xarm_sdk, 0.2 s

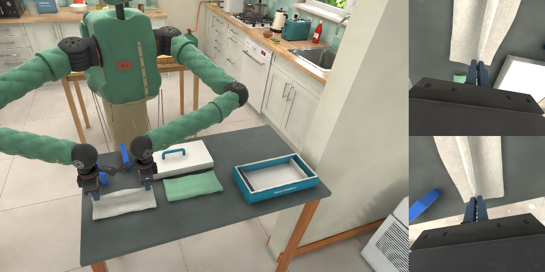R 657 -361 58, 0 -1 -100, 97 -25 0, 4. L 707 -172 59, 0 0 -100, -97 25 0, 5. Base. Camera 1418 -381 876, -66 44 -61, 52 85 4
right.set_servo_cartesian([657.3, -361.4, 57.5, 179.8, 0.4, 75.4])
right.set_gripper_position(32)
left.set_servo_cartesian([707.5, -172.2, 58.9, 180.0, 0.2, -104.4])
left.set_gripper_position(37)
base.move(0.0, 0.0, 0.0)

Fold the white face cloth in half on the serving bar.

right.set_servo_cartesian([643.5, -359.1, 36.8, 179.9, 0.3, 75.5])
right.set_gripper_position(18)
left.set_servo_cartesian([693.7, -169.8, 38.3, 179.7, 0.2, -104.4])
left.set_gripper_position(31)
base.move(-0.1, 0.0, 0.0)
